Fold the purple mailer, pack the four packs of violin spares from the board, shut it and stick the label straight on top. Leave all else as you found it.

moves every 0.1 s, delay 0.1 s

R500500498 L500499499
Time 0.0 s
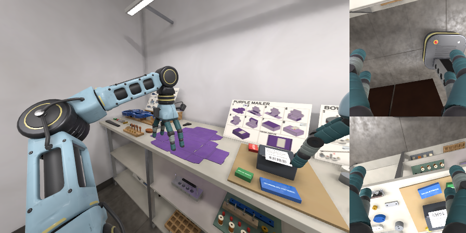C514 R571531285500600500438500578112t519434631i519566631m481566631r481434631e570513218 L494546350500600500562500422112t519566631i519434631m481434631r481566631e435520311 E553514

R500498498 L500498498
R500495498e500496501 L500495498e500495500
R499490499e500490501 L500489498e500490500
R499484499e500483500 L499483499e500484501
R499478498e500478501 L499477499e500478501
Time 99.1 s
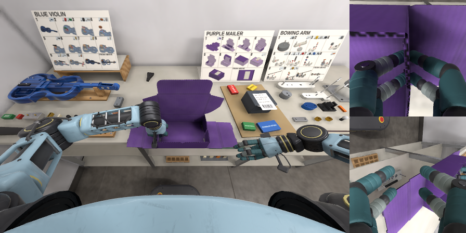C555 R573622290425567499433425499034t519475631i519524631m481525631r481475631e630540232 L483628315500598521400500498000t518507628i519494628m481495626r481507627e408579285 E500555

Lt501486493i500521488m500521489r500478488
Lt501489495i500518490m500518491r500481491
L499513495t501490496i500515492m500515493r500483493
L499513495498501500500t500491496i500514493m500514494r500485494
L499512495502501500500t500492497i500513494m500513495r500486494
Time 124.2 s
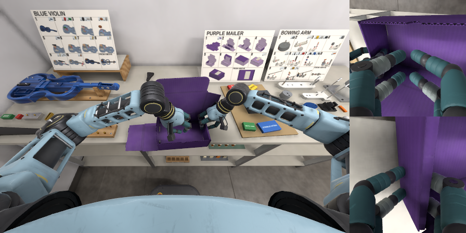C555 R538624325463593497408463492006t518490629i519512630m481513630r481490629e616565276 L513605310545589512411545498007t519512630i519489629m481489629r481511629e418581288 E500555

L566498492496501468500t500497501i500501502m500502502r500499502
L558502493497501473500t500496501i500503501m500503501r500497501
L544511495498500481500t500495500i500504500m500505500r500496500
L531517497t500495500i500505500m500506500r500495500
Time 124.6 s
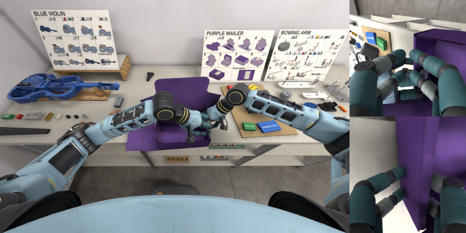C555 R538624325463593497408463492006t518490629i519512630m481513630r481490629e616565276 L533604308570571507429570496004t519510631i519490631m481489631r481511631e426591285 E500555

L516518498t500498500i500503500m500503500r500497500
L507516499t500496498i500506498m500506498r500495498
L500514499t500492496i500512495m500511495r500489495
L498513499t500490495i500515493m500514493r500486493
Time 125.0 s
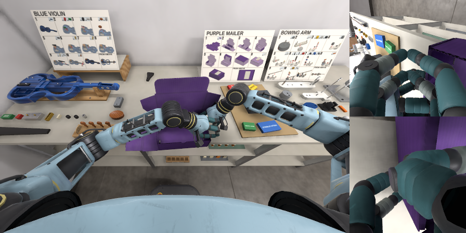C555 R538624325463593497408463492006t518490629i519512630m481513630r481490629e616565276 L544609308578562507438579495000t519506632i519492632m481493632r481507631e430595282 E500555

L498513499i500514493
L498515499
hold
L499513500r500492496
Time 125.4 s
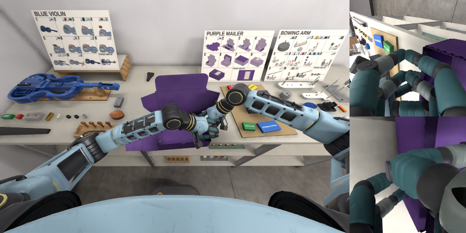C555 R539625325463593497408463492006t518490629i519512630m481513630r481490629e616566277 L544611308579561507439579496000t519501629i519491632m481492632r481502629e430596282 E500555

L500511500
hold
Rm500490495
hold
L499507500
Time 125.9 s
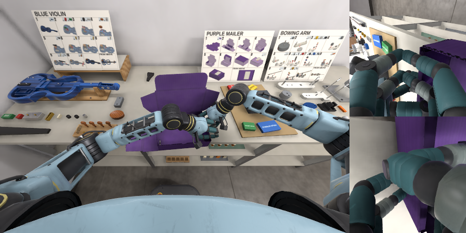C555 R539625325463593497407463492006t518490629i519512630m481513630r481491629e616566277 L543612308578562507439579495000t519499628i519489632m481490633r481499627e430596282 E500555

L497501499
L494495499500499499500
L492489499
R499499498 L483483495501501499500t500497498i500516493m500516492r500496498e484492502
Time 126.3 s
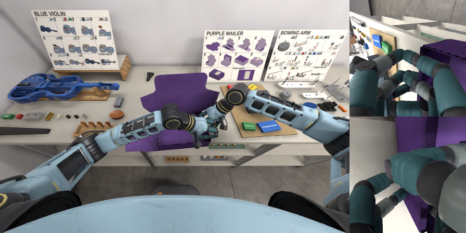C555 R538625325463593497408463492006t518490629i519513630m481513630r481491629e616566277 L542611308578562507438579495000t519500629i519490632m481490633r481500628e429596281 E500555

R499498495501503501500 L470479489501506500500t500499499i500508496m500510495r500501500
R500499493501505501500 L451481486501508501500t500507501i500498499m500500498r500510503
R501499492500507500500 L434486486t500509501i500495500m500496499r500512503
R501499493500506500500t500501500i500495498m500494498r500503499 L422491487499503502500t500511500i500492500m500492499r500512502
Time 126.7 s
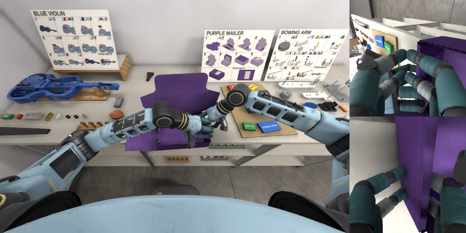C555 R538624324462593498408462494006t518490629i519513630m481513630r481491629e617565275 L534606305579562505438579498000t519505631i519492631m481492632r481504629e421593281 E500555

Rt500501500i500499500m500501500r500501500 L416494488499502502500m500493500
Rt500498500i500502500m500502500r500498500 L414496488499501503500t500508500i500492500m500492500r500508500
Rt500496500i500504500m500504500r500496500 L414496488500501503500t500505500
R500491497500500498500t500498500i500501500m500500499r500499500 L414496488500501503500t500506500i500493500m500493500r500507500
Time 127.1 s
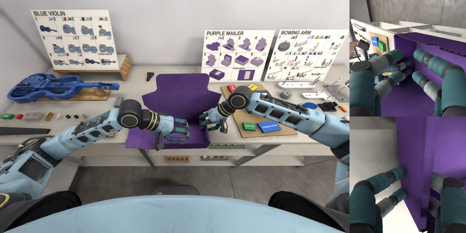C555 R539624323463593500407463498008t518490629i519514631m481515631r481491629e618565274 L509603301578563503437578499016t519517631i519485631m481484631r481516631e398585269 E500555

R501475494500500493500t500497500i500502500m500502500r500497500 L414496488500501503500
R500460492500499488500t500488501i500511500m500510500r500487501 L417500488t500505500i500494500m500494500r500506500
R498453490500499486500t500487501r500485501 L422507486499501502500
R486459489499499484500t500487501i500511500m500510500r500486501e480484530 L430519484
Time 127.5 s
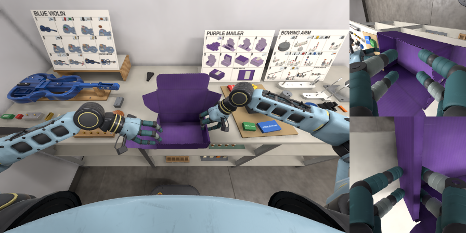C555 R539618322468595500405468498017t518484629i519518631m481518631r481486629e618563275 L481602297576565503435576499029t519523631i519478631m481478631r481522631e379564248 E500555

R468473486499499481500t500484501i500515500m500515500r500482501 L439532482500500502500
R455490485499500480500t500489501i500510500m500510500r500488501 L446543480
R449503485500500481500t500483500i500517500m500517500r500482500 L449550478500500501500
R458516488501500485500t500489500r500487500 L458543480
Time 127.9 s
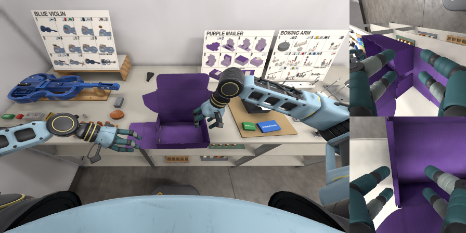C555 R532608318487599499401487497051t518466631i519533631m481533631r481467631e609559287 L460611292575566502434575499034t519525631i519475631m481475631r481525631e376542236 E500555

R474529491 L474528486
R489539495t500497500
R498545497
R501542499 L501500498
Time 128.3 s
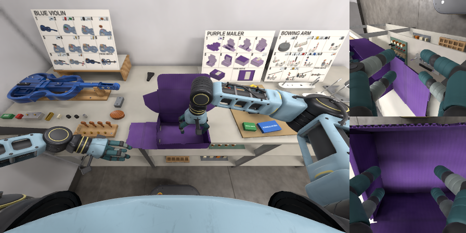C555 R522616314500600500400500498073t518455631i519545631m481544631r481455631e597562295 L450622286575566502434575499034t519525631i519475631m481475631r481525631e378539234 E500555

R501534499
R501525499
R501518498
R501512498
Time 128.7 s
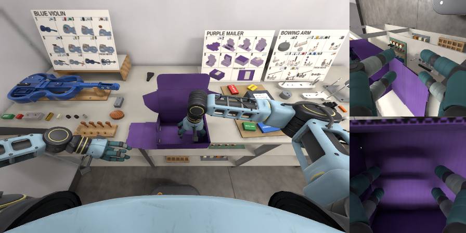C555 R522628314500600500400500497074t518455631i519545631m481545631r481455631e595568294 L450623286575567502433575499034t519525631i519475631m481475631r481525631e377539233 E500555

hold
hold
hold
Ri500501501m500501501
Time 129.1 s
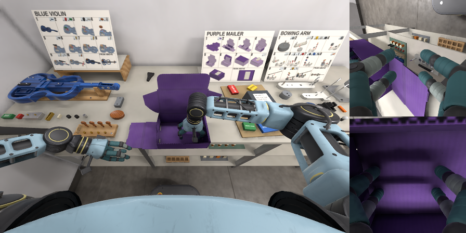C555 R522630315500600500400500497074t518454631i519545631m481545631r481454631e595569294 L450623287575567502433575499034t519525631i519475631m481475631r481525631e377539234 E500555

Rt500500501
Rr500500501 L502499500
Ri500502501 L502499501
Rm500502500
hold
Ri500502500
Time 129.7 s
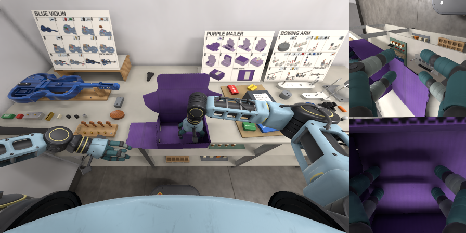C555 R521630315500600500400500497074t518454631i519545631m481545631r481454631e595569295 L450623287575567502433575499034t519525631i519475631m481475631r481525631e377540234 E500555

Rt501500500
Rm500500499r500501500
R502507499i500503500m500499500 L502505500
R502508499 L502515500
R501509499 L502523502
R501509499 L502526504500499500500
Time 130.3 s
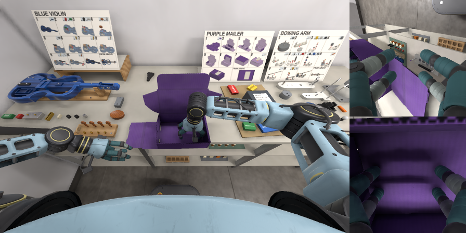C555 R522630315500600500400500497074t519455631i519545631m481546631r481454631e595569295 L450623287575567502433575499034t519525631i519475631m481475631r481525631e377541235 E500555

L503521508
Rr500501500 L503512512
L502505516
L502501518
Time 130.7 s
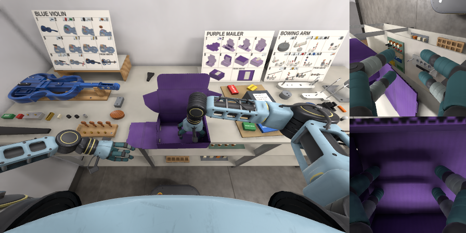C555 R521630315500600500400500497074t519454631i519545631m481545631r481454631e595569295 L451631289575566502434575499034t519525631i519475631m481475631r481525631e377549237 E500555

Ri500503500 L502496515501500501500
L502489510502500501500
Ri500504500 L501482505
Rt500500501 L501479502503500500500
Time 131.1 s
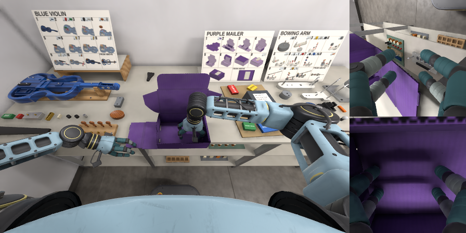C555 R521630315500600500400500497074t519454631i519545631m481545631r481454631e595569295 L451631294575567503433575499034t519525631i519475631m481475631r481525631e377552239 E500555

Ri500504501 L501481507504500500500
L501485519505500500500
L502489530504500500500
Rm500501500 L502491538
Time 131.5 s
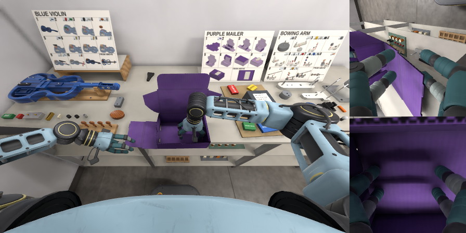C555 R521630315500600500400500497074t519454631i519545631m481545631r481455631e595569295 L451625297574567506433574502034t519525631i519475631m481475631r481525631e377548238 E500555

Ri500505500 L502492540
L502492541499500500500
L504489539498500500500
Rr500499500 L506485537497499500500
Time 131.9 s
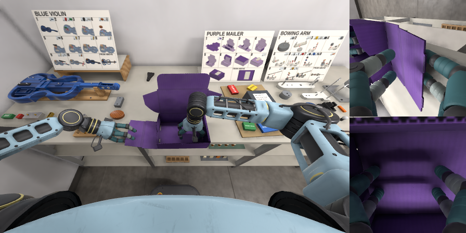C555 R521630315500600500400500497074t519454631i519545631m481546631r481455631e595569295 L451622309574566506433574504034t519525631i519475631m481475631r481525631e378558243 E500555

Rr500499500 L510477530496499500500
Rt499500500 L516468520496499500500r500499501
L523461511t500501500i500499500m500499500r500500501e505503516
L530459504t500501500e504499515
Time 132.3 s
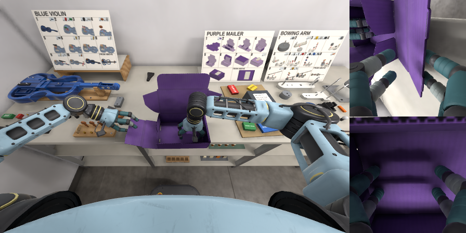C555 R522630315500600500400500497074t519454631i519545631m481545631r481455631e595569295 L453616319575566504434575500034t519525631i519475631m481475631r481526631e380565249 E500555

Ri500506500e500500500 L536461501499500500500t500504500i500496500m500497500r500503500e505501517
L541465500t500504500m500497500
L544470500t500506500i500495500m500496500r500505499
L548475500t500505500r500504499
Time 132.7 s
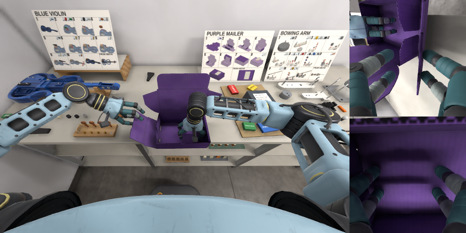C555 R522630315500600500400500498074t518454631i519545631m481546631r481455631e595568295 L463603321574567503433574499040t519529631i519473631m481473631r481529632e382566255 E500555

L550480500t500502500i500497500m500497500r500504499
L552486499
L548494500t500497500i500505499m500506499r500495499
Ri500506500 L539503500t500494499i500510498m500511498r500490499
